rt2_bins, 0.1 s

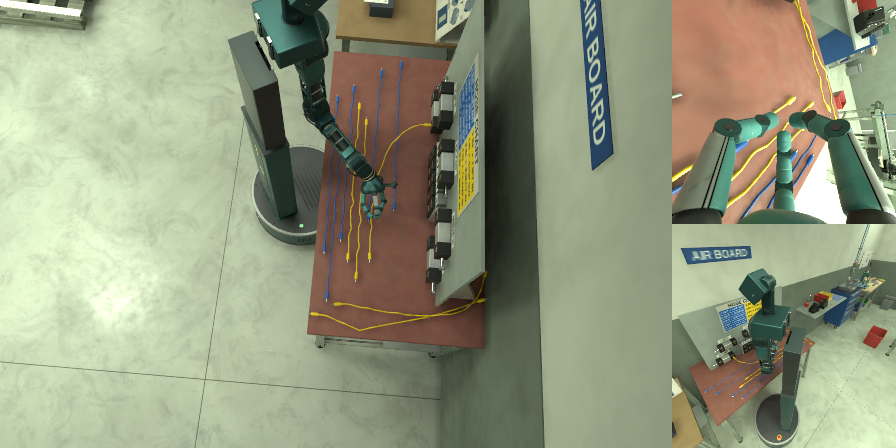R 139 -478 106, -23 -79 -56, -91 -2 41, 16, tips 0 -16 152, 14 8 152, -14 8 153. Base. Camera -346 -1001 2122, 15 26 -95, 90 -43 3

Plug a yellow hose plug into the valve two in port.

0 121 120 123 128 129 121 227 128 128 128 128 128 128 128 128 128 128 128 128
